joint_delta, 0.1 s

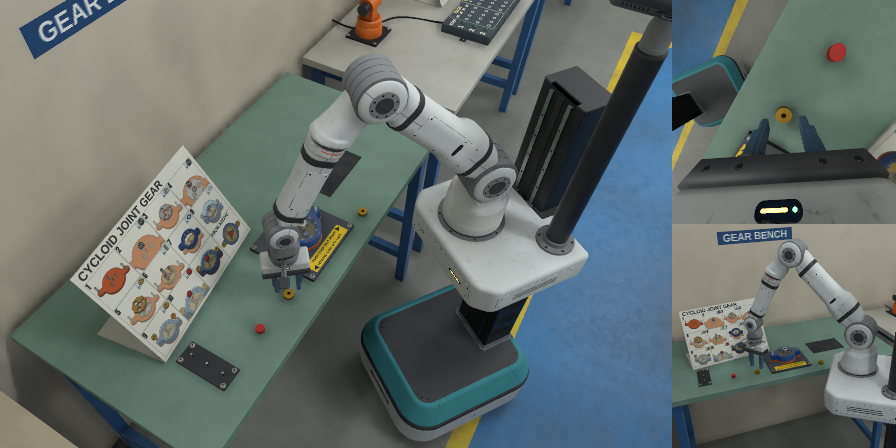R joints 7 39 115 0 26 -82, 532 -57 49, 0 0 -100, 96 -26 0, 42. Torso joints 580. Base. Camera 728 656 1199, -26 -57 -78, -91 42 0

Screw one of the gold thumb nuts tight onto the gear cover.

R499533496500470501500 B500500500
